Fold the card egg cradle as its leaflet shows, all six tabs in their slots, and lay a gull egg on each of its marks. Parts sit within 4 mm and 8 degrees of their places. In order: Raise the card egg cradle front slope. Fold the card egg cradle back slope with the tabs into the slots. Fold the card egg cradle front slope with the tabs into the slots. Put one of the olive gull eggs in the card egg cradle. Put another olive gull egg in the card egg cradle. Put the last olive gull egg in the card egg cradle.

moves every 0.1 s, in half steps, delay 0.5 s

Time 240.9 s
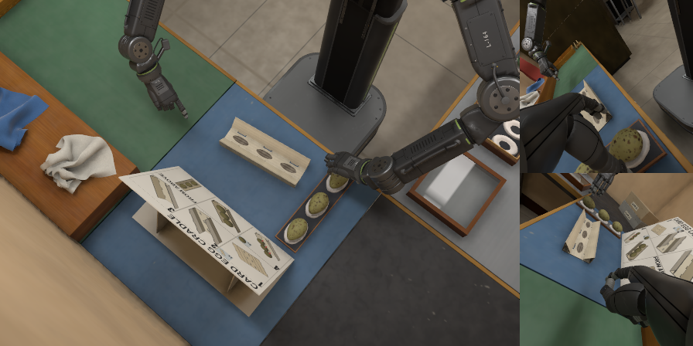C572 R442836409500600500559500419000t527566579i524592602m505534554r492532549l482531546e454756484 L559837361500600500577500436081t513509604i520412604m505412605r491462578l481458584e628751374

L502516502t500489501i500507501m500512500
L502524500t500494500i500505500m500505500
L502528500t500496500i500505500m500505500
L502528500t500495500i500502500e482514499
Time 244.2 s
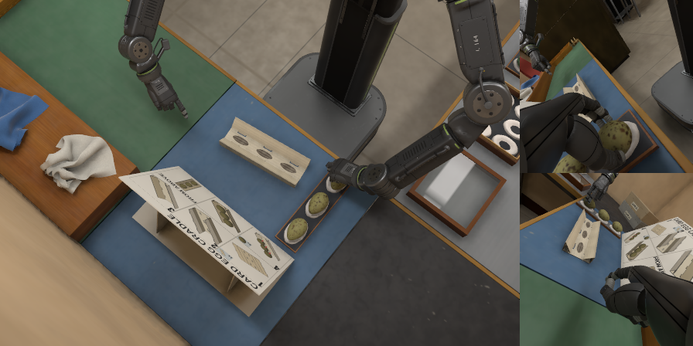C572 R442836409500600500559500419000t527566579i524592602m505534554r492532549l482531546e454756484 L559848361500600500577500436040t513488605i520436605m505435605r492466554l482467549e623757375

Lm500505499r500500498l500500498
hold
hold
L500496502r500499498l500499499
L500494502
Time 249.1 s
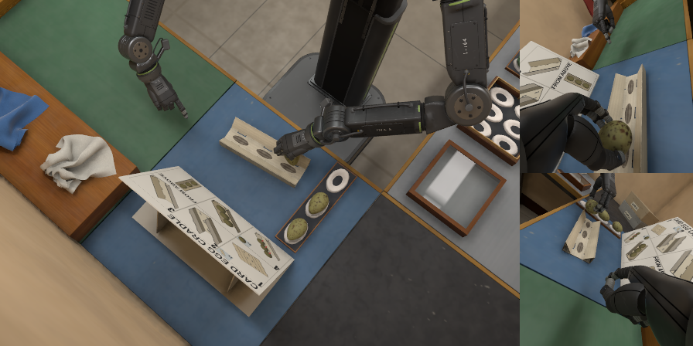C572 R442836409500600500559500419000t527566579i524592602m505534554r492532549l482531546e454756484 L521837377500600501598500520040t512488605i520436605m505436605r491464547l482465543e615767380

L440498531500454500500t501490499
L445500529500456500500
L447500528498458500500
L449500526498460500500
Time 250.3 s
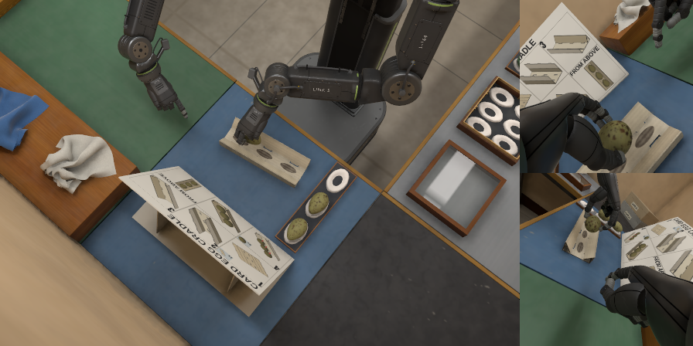C572 R441836409500600500559500419000t527566579i524592602m505534554r492532549l482531546e454756484 L493837389500600500563500578040t513488605i520436605m505436605r491464547l482465543e584785403

L494518502
L498520500
L500520500
L502520500t502490499
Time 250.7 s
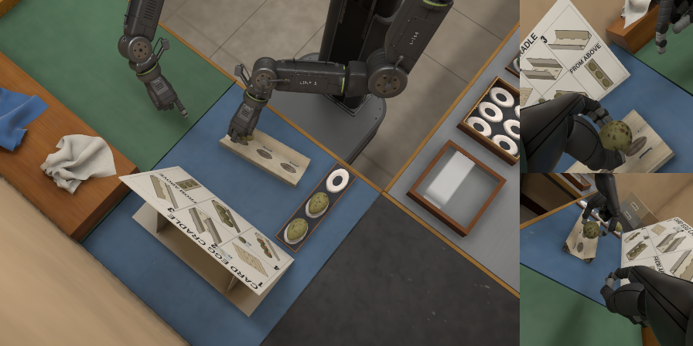C572 R441836409500600500559500419000t527566579i524592602m505534554r492532549l482531546e454756484 L489839391500600501554500584040t513488605i520436605m505436605r491464547l482465543e578786407

L502518500
L502518502
L502516502
L502514502
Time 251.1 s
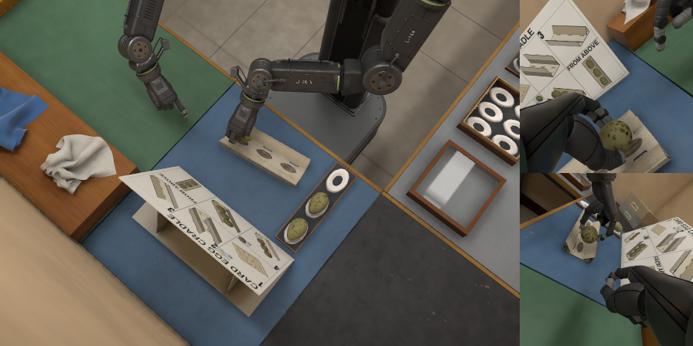C572 R441836409500600500559500419000t527566579i524592602m505534554r492532549l482531546e454756484 L488842392500600501553500585040t513488605i520436605m505436605r491464547l482465543e576786409

L502510502
hold
hold
L502500500
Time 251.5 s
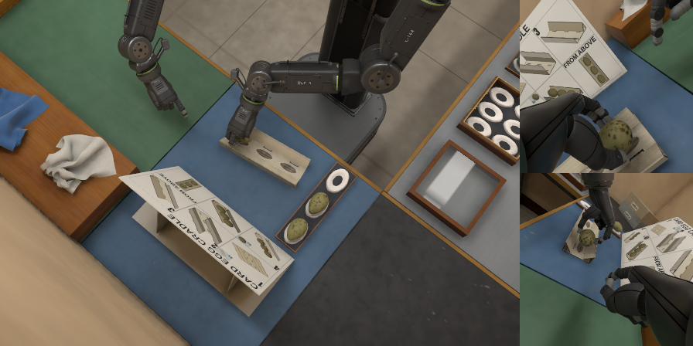C572 R441836409500600500559500419000t527566579i524592602m505534554r492532549l482531546e454756484 L487845392500600501553500585040t514488605i520436605m505436605r491464547l482465543e575786409

Lt499490499
hold
hold
hold
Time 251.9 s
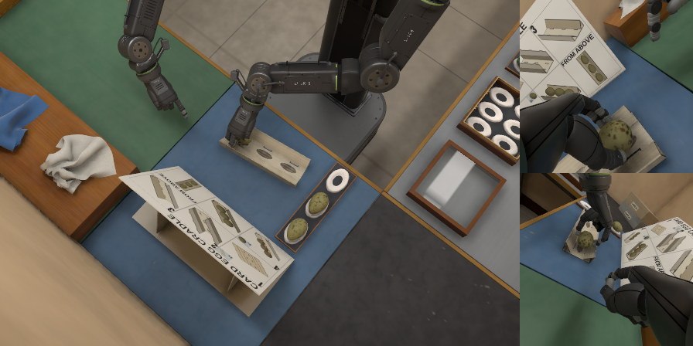C572 R441836409500600500559500419000t527566579i524592602m505534554r492532549l482531546e454756484 L487846392500600500553500585040t514488605i520436605m505436605r491464547l482465543e575786410

hold
L504498500e498496492
hold
hold
L504498498
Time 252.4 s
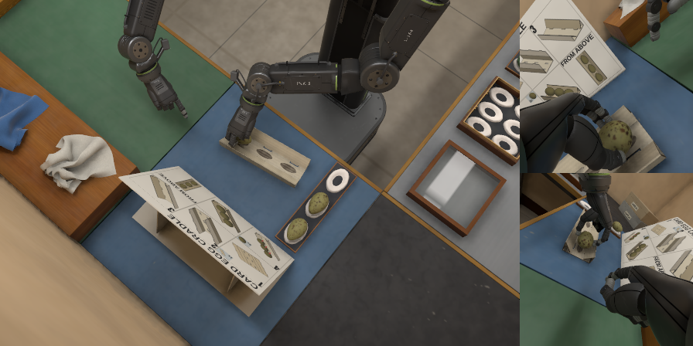C572 R441836409500600500559500419000t527566579i524592602m505534554r492532549l482531546e454756484 L487846392500600500553500585040t513488605i520436605m505436605r491464547l482465543e575786410

L504498498
hold
hold
L502502500
L502506500
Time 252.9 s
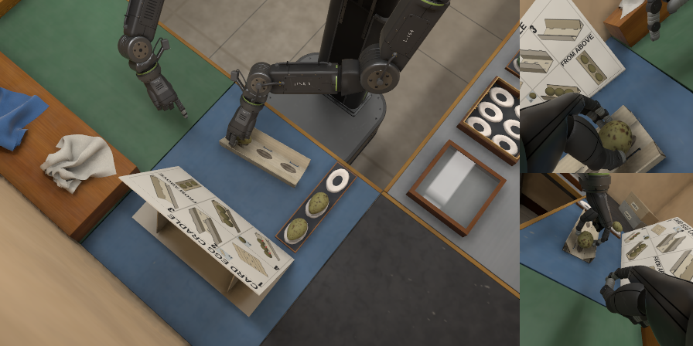C572 R441836409500600500559500419000t527566579i524592602m505534554r492532549l482531546e454756484 L488846392500600501553500585040t513488605i520436605m505436605r491464547l482465543e575785409

L502508500
L502506500
L502506500
L500506502
L500508502
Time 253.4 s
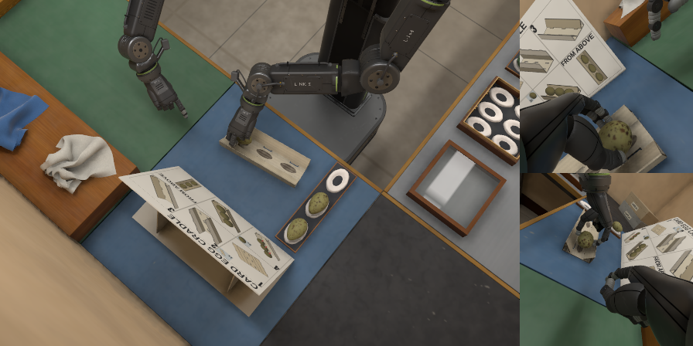C572 R441836409500600500559500419000t527566579i524592602m505534554r492532549l482531546e454756484 L488847392500600501553500585040t513488605i520436605m505436605r491464547l482465543e575785409

L502508502
L502506500
L502504500
L502502500
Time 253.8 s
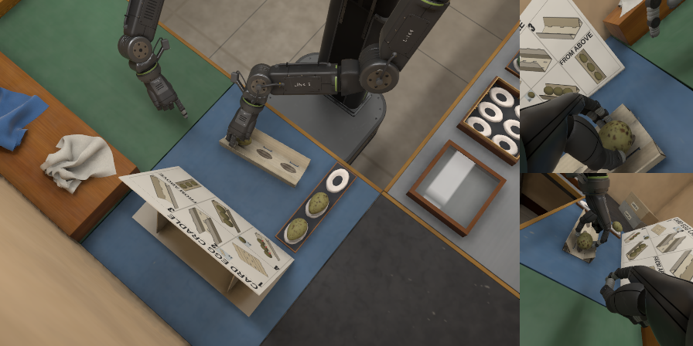C572 R441836409500600500559500419000t527566579i524592602m505534554r492532549l482531546e454756484 L488848392500600500553500585040t513488605i520436605m505436605r491464547l482465543e574785409

hold
L502502500
hold
L502502502
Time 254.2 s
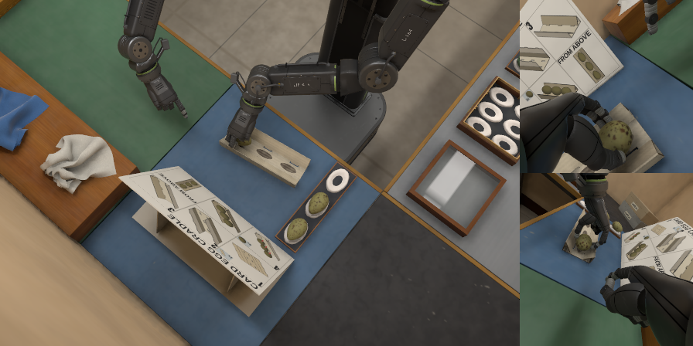C572 R441836409500600500559500419000t527566579i524592602m505534554r492532549l482531546e454756484 L487849392500600500553500585040t513488605i520436605m505436605r491464547l482465543e574785410

L502502502
hold
hold
hold
L504500500500498500500
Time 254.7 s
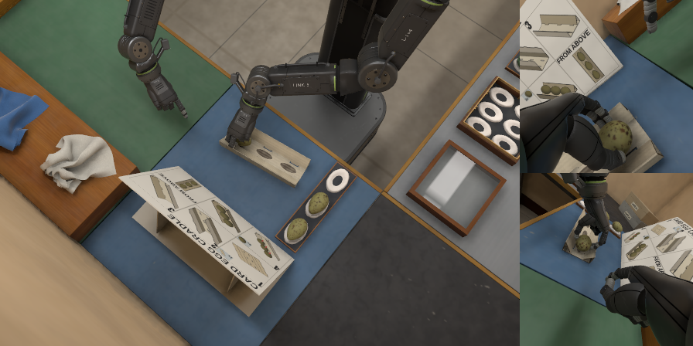C572 R441836409500600500559500419000t527566579i524592602m505534554r492532549l482531546e454756484 L487850392500600500553500585040t513488605i520436605m505436605r491464547l482465543e574785410

hold
L504502500
L502502500
hold
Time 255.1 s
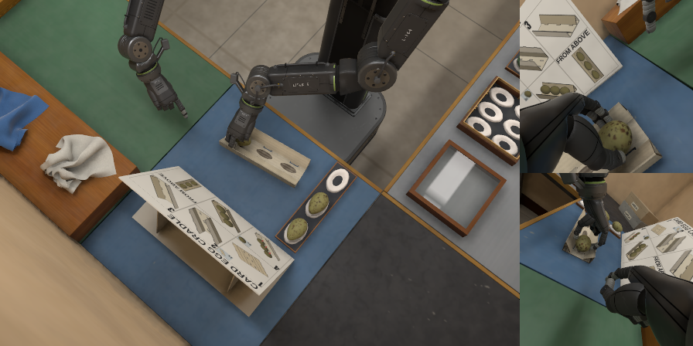C572 R441836410500600500559500419000t527566579i524592602m505534554r492532549l482531546e454756484 L487850392500600500553500585040t513488605i520436605m505436605r491464547l482465543e573785410

L502504498
hold
hold
hold
Lt501493499i500503500m500504499
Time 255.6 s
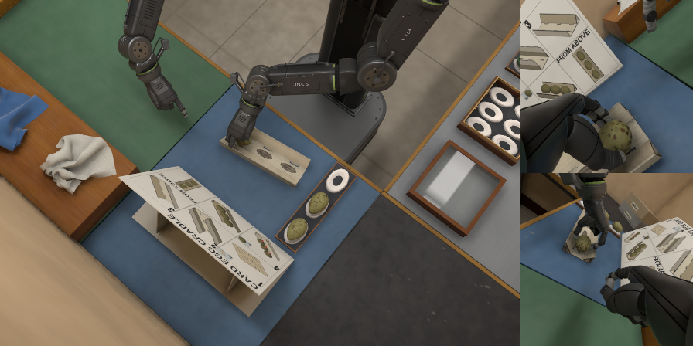C572 R441836410500600500559500419000t527566579i524592602m505534554r492532549l482531546e454756484 L487850392500600500552500585040t513488605i520436605m505436605r491464547l482465543e573785410

Lt500497500i500501500m500501500
Lt500501500i500499500m500499500
Li500498500m500498500
Lt500501500i500498500m500498500
Lt500502500i500498500m500498500
Lt500503500i500497500m500497500
Li500498500m500498500
Lt500501500
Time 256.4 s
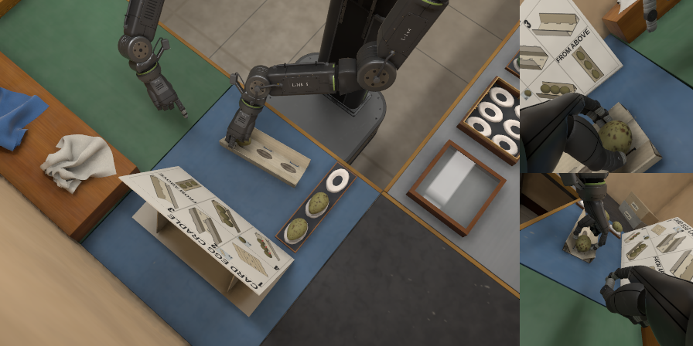C572 R441837409500600500559500419000t527566579i524592602m505534554r492532549l482531546e454756484 L487851392500600501552500585043t513490605i520435605m505435605r491464547l482465543e573785410

Li500499500m500499500
Lt500499500
hold
hold
hold
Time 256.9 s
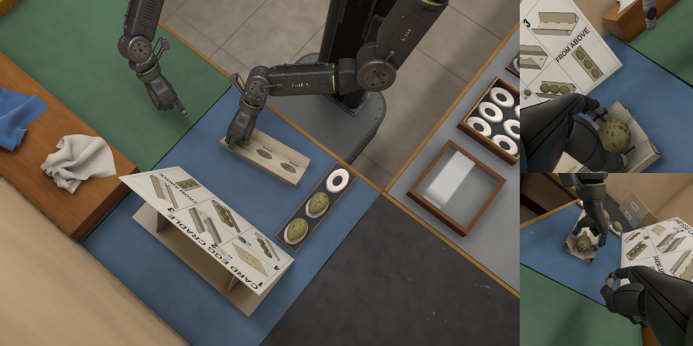C572 R441836409500600500559500419000t527566579i524592602m505534554r492532549l482531546e454756484 L487851392500600500552500585048t513492605i520431605m505431605r491464547l482465543e573785411

L502496500
L502494500
L502492500m500499500r500501501l500500501
L504492500r500500503l501502502
L504490498i500499500r500500504l500502504
L504488498r500501502l500501503
L504480500r500502504
L504474502t500499500l500500501
L502468504r500501504l501500501
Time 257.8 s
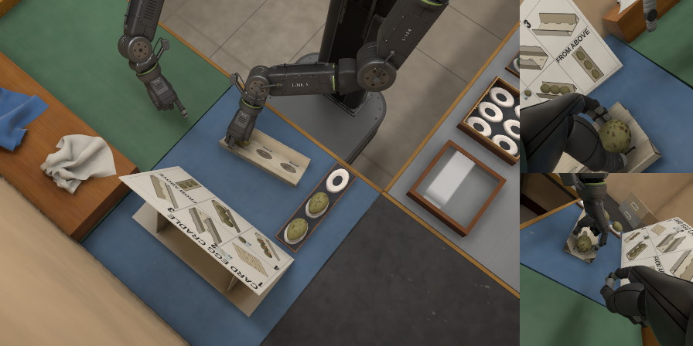C572 R441836409500600500559500419000t527566579i524592602m505534554r492532549l482531546e454756484 L487850392500600500552500585048t513492605i520431605m505431605r491464547l482465543e573785410

L502466504r500500502l501500501
L500466502l500500501
L500466500r500500501l500500501
Ll500500501
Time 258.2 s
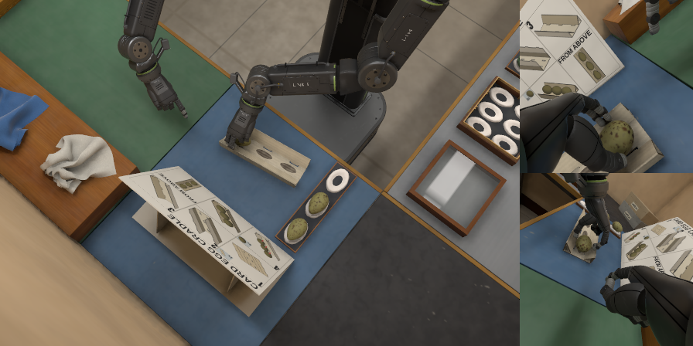C572 R441836409500600500559500419000t527566579i524592602m505534554r492532549l482531546e454756484 L487848391500600500552500585049t513492605i520431605m505431605r492466552l482467547e574785410

L502484500l500500501
L502492500l500500501
hold
Ll501500501
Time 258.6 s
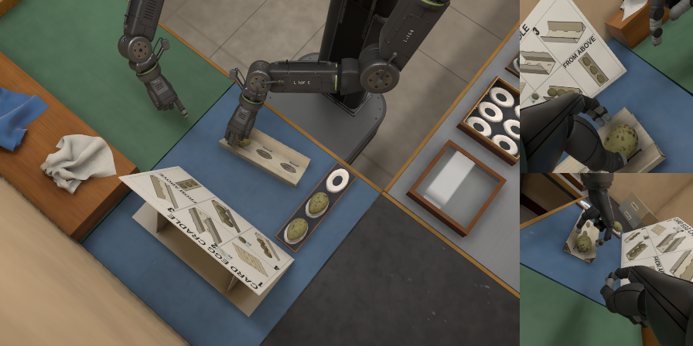C572 R441836409500600500559500419000t527566579i524592602m505534554r492532549l482531546e454756484 L487844392500600501552500585048t513491605i520430605m505431605r492466555l482467548e575785409

hold
Lt500503500i500497500m500497500
L504494500t500508500i500492500m500492500
L504488500
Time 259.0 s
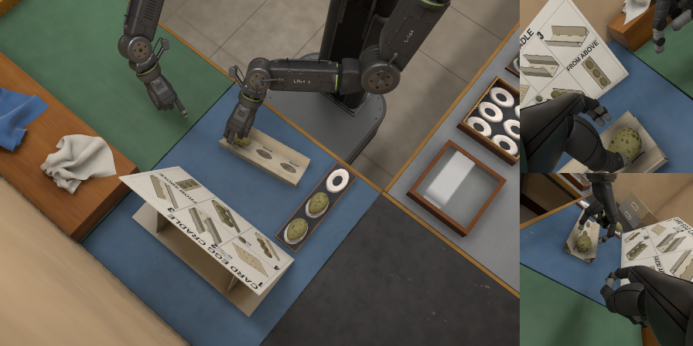C572 R441836409500600500559500419000t527566579i524592602m505534554r492532549l482531546e454756484 L487841392500600500552500585048t513491605i520430605m505431605r492466556l482467549e575785409

L504484500
L504482500500502500500
L508482498500504500500
L512484493500510500500
L523486485500516500500
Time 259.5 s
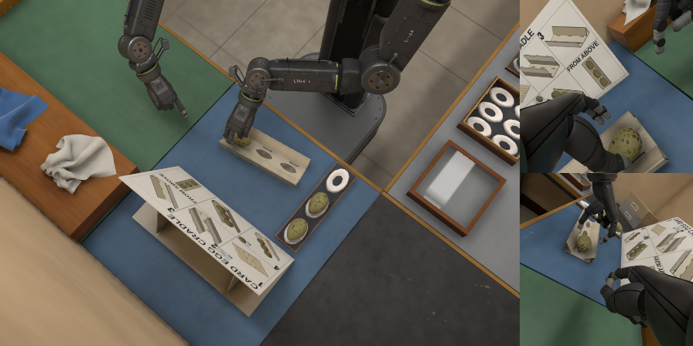C572 R441836409500600500559500419000t527566579i524592602m505534554r492532549l482531546e454756484 L487840392500600500552500585061t513497605i520424605m505424605r492466556l482467550e575785409

L531486475500524500500e540494458
Re498496494 L542488468500532500500e555490446
L546490462500536500500e561484441
L546494462500536500500
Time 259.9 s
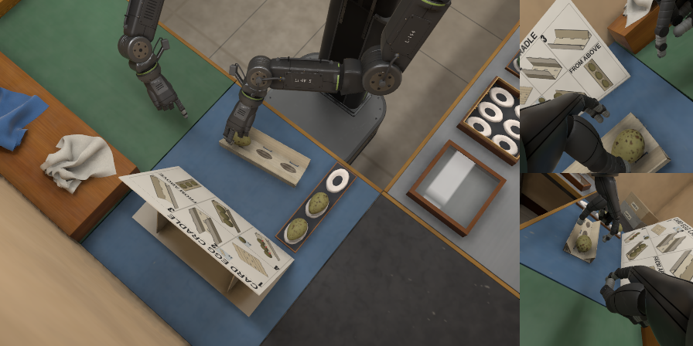C572 R441836410500600500559500419000t527566579i524592602m505534554r492532549l482531546e454756484 L487838392500600500554500584064t513499605i520423605m505423605r492466556l482467550e576785408

L542496466500534500500
L539500470500532500500
L537500472500530500500
L537500472500530500500
